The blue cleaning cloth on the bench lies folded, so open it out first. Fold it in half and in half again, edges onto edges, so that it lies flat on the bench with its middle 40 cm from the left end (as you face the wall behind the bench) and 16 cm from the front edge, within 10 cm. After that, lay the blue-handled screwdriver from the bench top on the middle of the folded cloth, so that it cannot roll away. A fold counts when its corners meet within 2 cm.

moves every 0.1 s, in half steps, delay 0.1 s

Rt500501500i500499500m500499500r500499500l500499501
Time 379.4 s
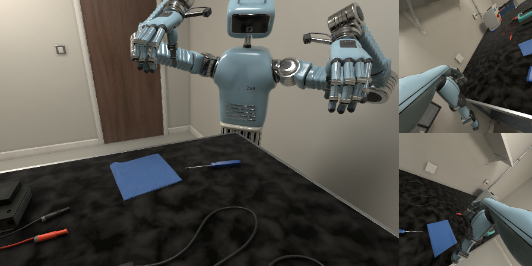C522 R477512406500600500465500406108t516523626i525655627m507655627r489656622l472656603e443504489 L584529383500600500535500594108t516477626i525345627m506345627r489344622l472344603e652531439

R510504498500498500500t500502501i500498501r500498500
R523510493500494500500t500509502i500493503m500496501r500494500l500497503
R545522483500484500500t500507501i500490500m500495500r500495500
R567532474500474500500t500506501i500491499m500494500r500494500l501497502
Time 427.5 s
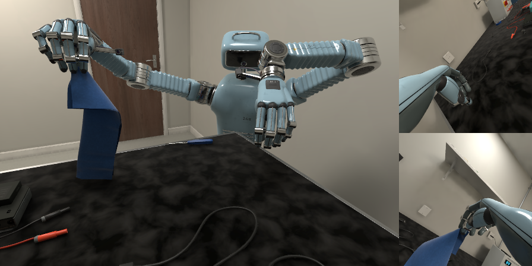C522 R442510363518579441523438425000t516581624i525592627m507593627r489590622l472593606e439531481 L542553375500600500519500598020t516429626i525393627m506392627r488392622l472389606e624508429

hold
hold
hold
hold
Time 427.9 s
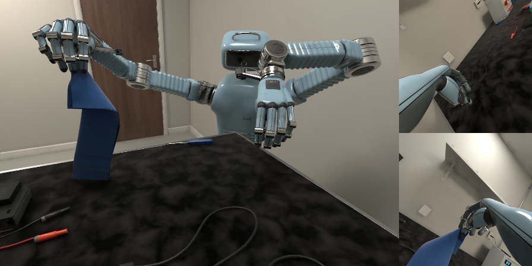C522 R442510363518579441523438425000t516581624i525592627m507593627r489590622l472593606e439531481 L542553375500600500519500598020t516429626i525393627m506392627r488392622l472389606e624508429

hold
hold
hold
hold
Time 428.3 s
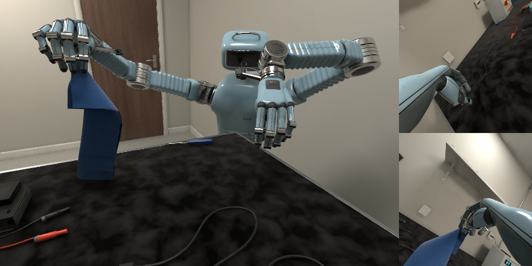C522 R442510363518579441523438425000t516581624i525592627m507593627r489590622l472593606e439531481 L542553375500600500519500598020t516429626i525393627m506392627r488392622l472389606e624508429

hold
hold
hold
hold
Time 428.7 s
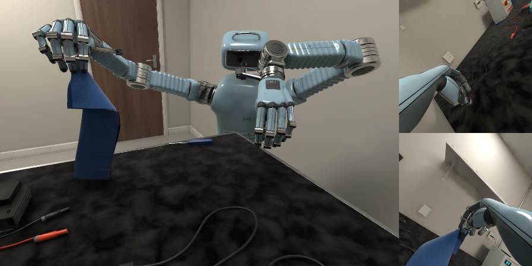C522 R442510363518579441523438425000t516581624i525592627m507593627r489590622l472593606e439531481 L542553375500600500519500598020t516429626i525393627m506392627r488392622l472389606e624508429

hold
hold
hold
hold
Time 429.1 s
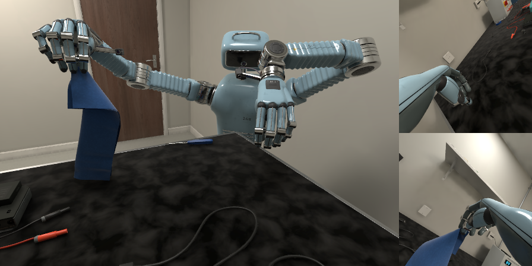C522 R442510363518579441523438425000t516581624i525592627m507593627r489590622l472593606e439531481 L542553375500600500519500598020t516429626i525393627m506392627r488392622l472389606e624508429

hold
hold
hold
hold
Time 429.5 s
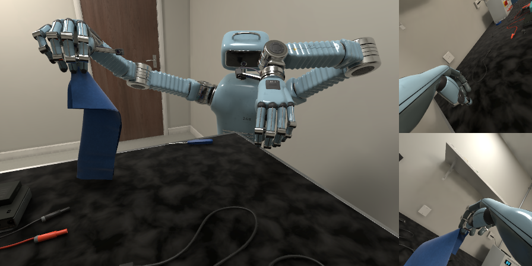C522 R442510363518579441523438425000t516581624i525592627m507593627r489590622l472593606e439531481 L542553375500600500519500598020t516429626i525393627m506392627r488392622l472389606e624508429

hold
hold
hold
hold
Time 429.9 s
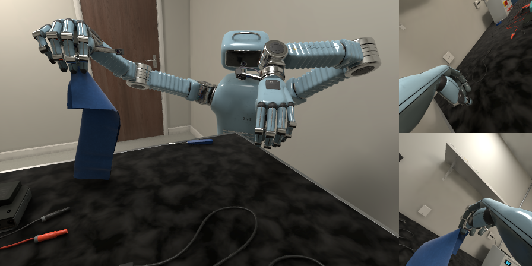C522 R442510363518579441523438425000t516581624i525592627m507593627r489590622l472593606e439531481 L542553375500600500519500598020t516429626i525393627m506392627r488392622l472389606e624508429

hold
hold
hold
hold
